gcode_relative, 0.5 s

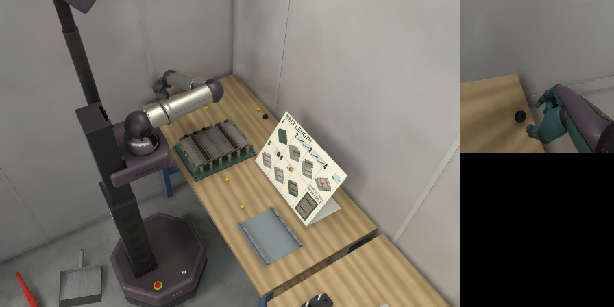R 327 493 60, 26 15 -95, -51 86 0, 24, tips 15 20 124, 15 74 125, 6 44 74, -10 40 66, -21 39 60. Base. Camera -173 -1131 1488, 32 57 -75, 87 -49 1

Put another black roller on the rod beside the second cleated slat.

G91 G1 X-0.9 Y-0.3 Z-15.4 A0.0 B0.0 C0.0 S24.0
